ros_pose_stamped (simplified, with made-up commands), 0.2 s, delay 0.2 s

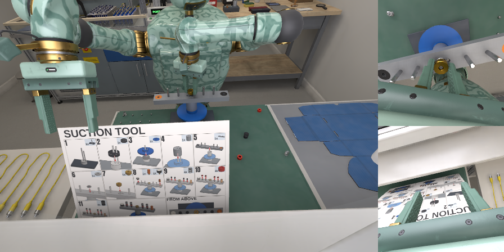R 722 -246 335, 50 -2 -87, -1 -100 2, 75. L 375 -6 180, 0 0 -100, -45 -89 0, 26. Base. Camera 986 -5 577, -72 -2 -70, 2 100 -5
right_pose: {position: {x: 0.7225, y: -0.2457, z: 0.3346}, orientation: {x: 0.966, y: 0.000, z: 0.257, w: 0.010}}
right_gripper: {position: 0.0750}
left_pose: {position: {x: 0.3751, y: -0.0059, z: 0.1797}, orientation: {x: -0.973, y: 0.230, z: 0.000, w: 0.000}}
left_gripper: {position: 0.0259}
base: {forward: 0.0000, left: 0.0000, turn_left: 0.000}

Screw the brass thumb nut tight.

right_pose: {position: {x: 0.7224, y: -0.2457, z: 0.3347}, orientation: {x: 0.966, y: 0.000, z: 0.257, w: 0.009}}
left_pose: {position: {x: 0.3759, y: -0.0060, z: 0.1792}, orientation: {x: -0.929, y: 0.371, z: 0.000, w: 0.000}}
left_gripper: {position: 0.0000}
